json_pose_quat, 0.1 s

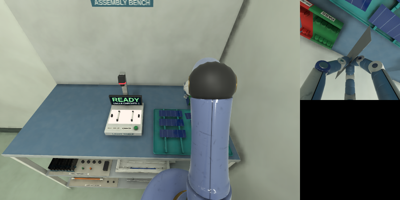R 639 -79 165, 52 1 -85, 1 100 2, 0, tips 0 -8 147, 7 4 146, -7 4 146. Base. Head 0 46. Camera 20 151 736, 70 0 -72, 0 -100 0
{"arm": {"position": [0.639, -0.079, 0.165], "rotation": [0.271, 0.005, 0.963, 0.007], "gripper": 0.000, "thumb": [0.000, -0.008, 0.147], "index": [0.007, 0.004, 0.146], "middle": [-0.007, 0.004, 0.146]}, "base": [0.000, 0.000, 0.000], "head": [0.000, 0.798]}

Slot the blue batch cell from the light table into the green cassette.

{"arm": {"position": [0.675, -0.108, 0.157], "rotation": [0.235, 0.007, 0.972, -0.003], "thumb": [0.000, -0.002, 0.143], "index": [0.003, -0.001, 0.143], "middle": [-0.004, -0.001, 0.144]}}
